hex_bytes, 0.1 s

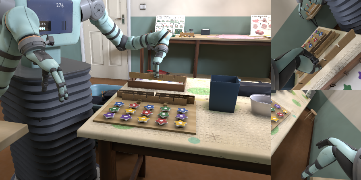R -218 193 545, 0 100 0, 77 0 -64, 81, tips 13 -10 103, 18 89 104, 3 89 105. L 103 278 1031, 0 100 -1, 27 1 96, 0, tips 13 -34 104, 18 -44 105, 4 -45 105. Base. Camera 364, 0 32 95, 100 0 0

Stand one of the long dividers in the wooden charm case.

8008008008008008000008008008008008008008008008008148B27FD7FC7FC80DFFF800800800800800800800800800800800800
